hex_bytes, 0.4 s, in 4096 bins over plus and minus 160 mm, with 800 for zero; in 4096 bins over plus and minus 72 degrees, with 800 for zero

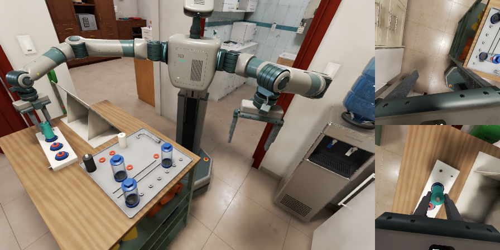R -713 604 726, 0 100 0, 45 0 89, 41. L 267 429 489, 0 100 0, -97 0 24, 128. Base. Camera 727, 5 60 80, 100 -8 0

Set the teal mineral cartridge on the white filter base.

7FB7F58057FF7FB80091A8007FC801800800800000800800800
